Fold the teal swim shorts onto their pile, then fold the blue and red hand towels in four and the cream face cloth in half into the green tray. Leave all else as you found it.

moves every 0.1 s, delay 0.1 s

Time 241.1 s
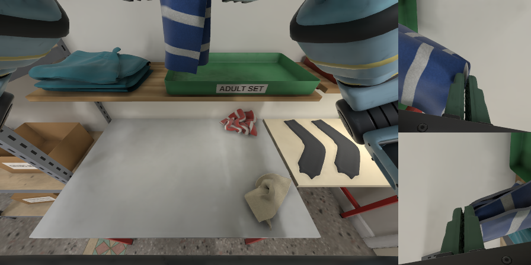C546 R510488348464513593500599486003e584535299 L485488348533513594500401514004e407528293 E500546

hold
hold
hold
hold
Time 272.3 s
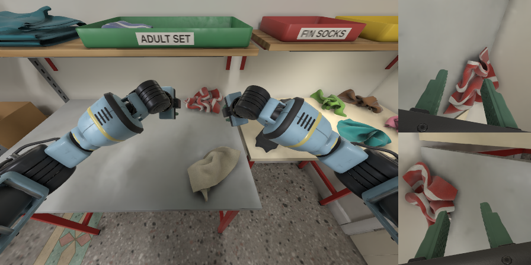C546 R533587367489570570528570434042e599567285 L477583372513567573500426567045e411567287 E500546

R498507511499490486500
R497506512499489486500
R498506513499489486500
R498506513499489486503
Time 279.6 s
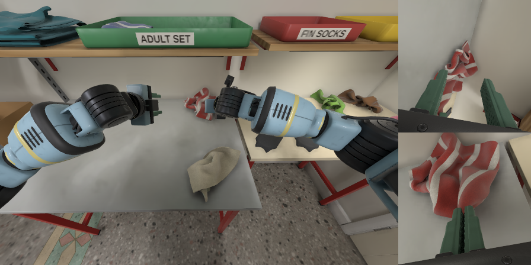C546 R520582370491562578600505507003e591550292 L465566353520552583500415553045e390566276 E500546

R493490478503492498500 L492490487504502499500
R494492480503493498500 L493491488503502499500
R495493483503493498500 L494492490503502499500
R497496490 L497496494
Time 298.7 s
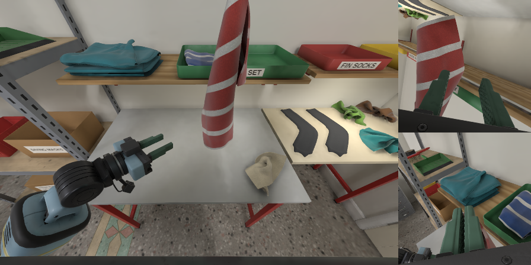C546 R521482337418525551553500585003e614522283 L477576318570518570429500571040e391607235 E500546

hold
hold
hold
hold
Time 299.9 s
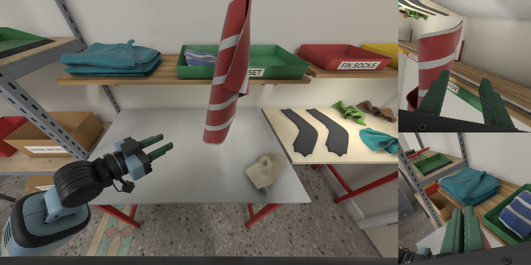C546 R521482337418525551553500585003e614522283 L477576318570518570429500571040e391607235 E500546

hold
hold
hold
R501500500498502503500
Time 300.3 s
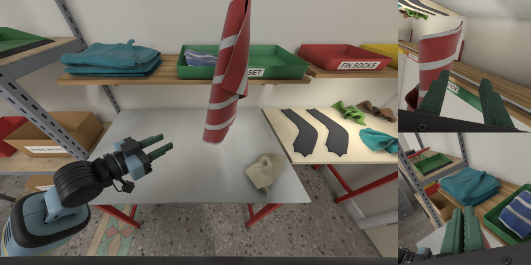C546 R521482337418525551553500585003e614522283 L477576318570518570429500571040e391607235 E500546

R503500501496505506500
R504501501496507507500
R504501502496507508500
R504501502495507509500
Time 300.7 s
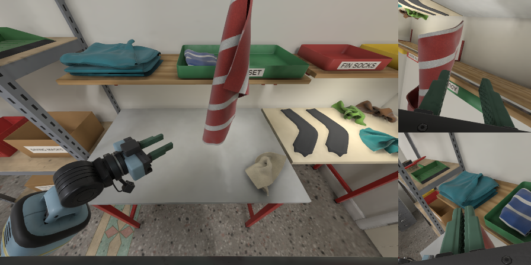C546 R522482337420521556559509580003e615523281 L477576318570518570429500571040e391607235 E500546

R504501501495508509500
R505500501495509509500
R505500501494509510500
R504501502494509511500
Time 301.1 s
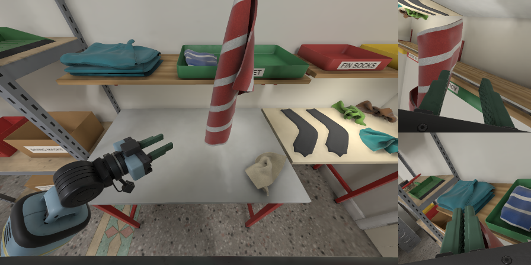C546 R524483338425516564566524571003e618525280 L477576318570518570429500571040e391607235 E500546

R505502502494509511500e505499495
R506501502494510511500
R506500501494510511500
R505501502493510511500
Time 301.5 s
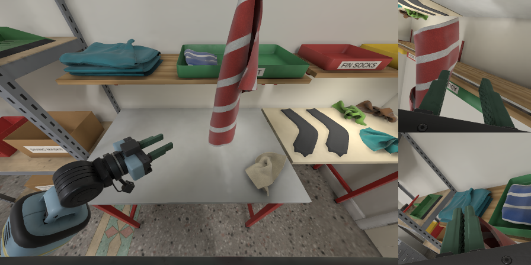C546 R526483338433510573570541559003e620525278 L477576318570518570429500571040e391607235 E500546

R505501502493511512500
R505501502493511512500
R505501502493511512500
R506501502493511512500
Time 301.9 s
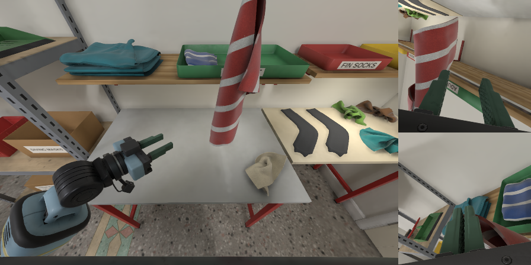C546 R529484339443507582569559542003e620525278 L477576318570518570429500571040e391607235 E500546

R506502501493511512500
R506502502493511512500
R505501502493511512500
R505501501492511512500
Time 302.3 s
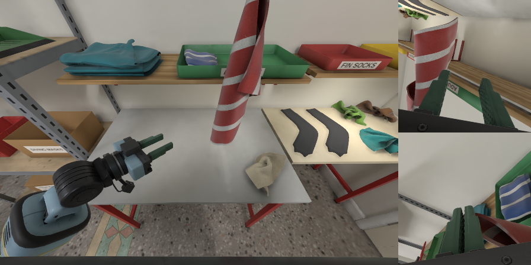C546 R531485340456507590562575524003e617525280 L477576318570518570429500571040e391607235 E500546

R505501501493511512500
R505501502493511512500
R505501502493511512500
R506501502493510511500
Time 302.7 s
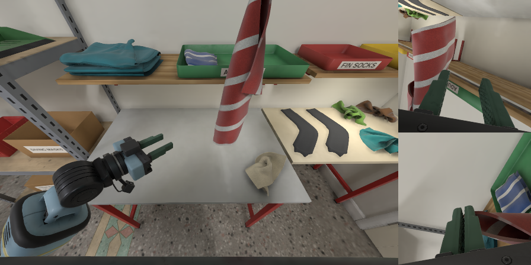C546 R533485341470511595549587506003e613523283 L477576318570518570429500571040e391607235 E500546

R506502502494510511500
R505501502494510511500
R504501502493510510500
R504501501494510510500
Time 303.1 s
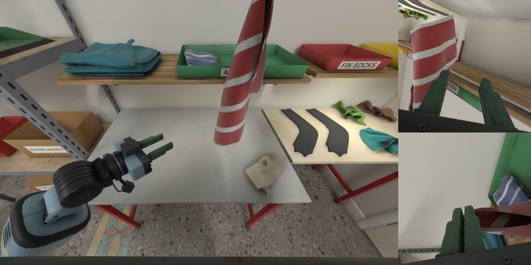C546 R536486342482516597533594490003e609521285 L477576318570518570429500571040e391607235 E500546

R505502501494509510500
R505501501494508509500
R504501501495508509500
R503501501495508509500
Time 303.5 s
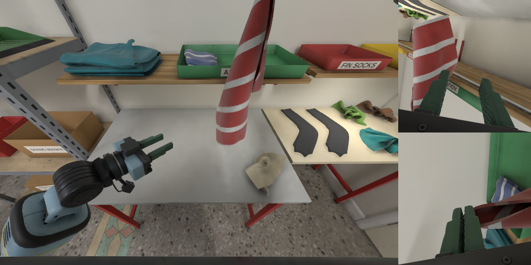C546 R538486342491523597517596478003e605519287 L477576318570518570429500571040e391607235 E500546

R504501502495508508500
R504500501496507507500
R503500501497506506500
R502500500498504504500
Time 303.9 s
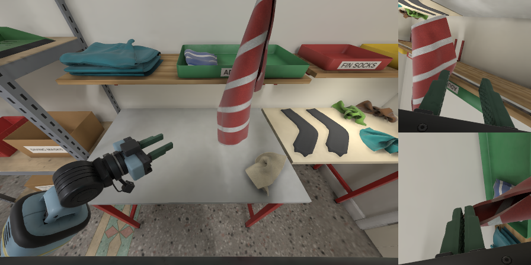C546 R539487343499529596503596471003e601518289 L477576318570518570429500571040e391607235 E500546

hold
R500500500
hold
hold
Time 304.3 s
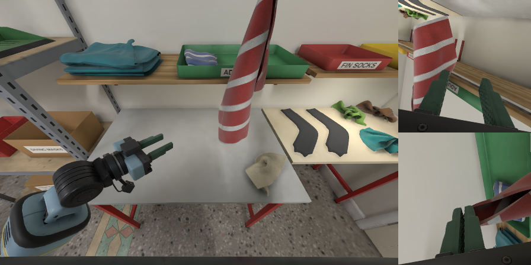C546 R540487343500531595500595469003e600517289 L477576318570518570429500571040e391607235 E500546

hold
hold
hold
hold
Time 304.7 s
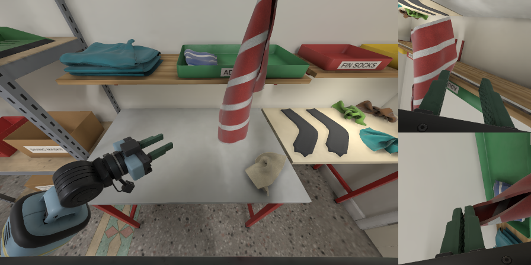C546 R540487343500531595500595469003e600517289 L477576318570518570429500571040e391607235 E500546

hold
hold
hold
hold
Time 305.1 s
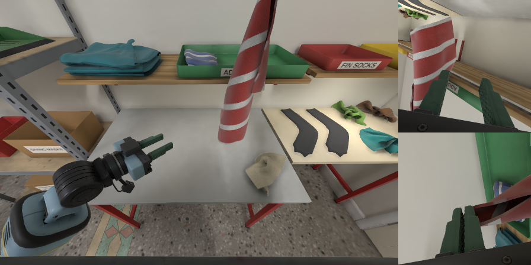C546 R540487343500531595500595469003e600517289 L477576318570518570429500571040e391607235 E500546

hold
hold
hold
hold
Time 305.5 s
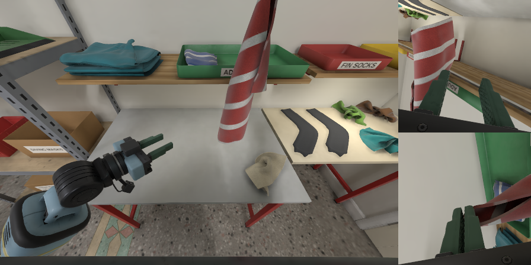C546 R540487343500531595500595469003e600517289 L477576318570518570429500571040e391607235 E500546

hold
hold
hold
hold
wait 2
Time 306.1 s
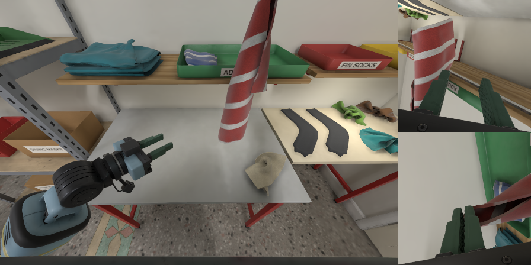C546 R540487343500531595500595469003e600517289 L477576318570518570429500571040e391607235 E500546

hold
hold
hold
hold
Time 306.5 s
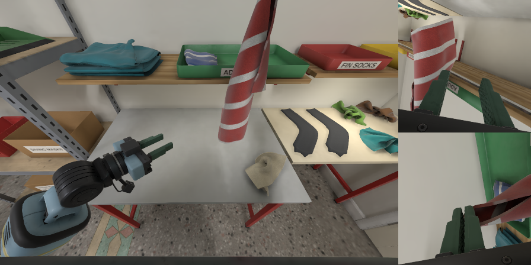C546 R540487343500531595500595469003e600517289 L477576318570518570429500571040e391607235 E500546

hold
hold
hold
hold
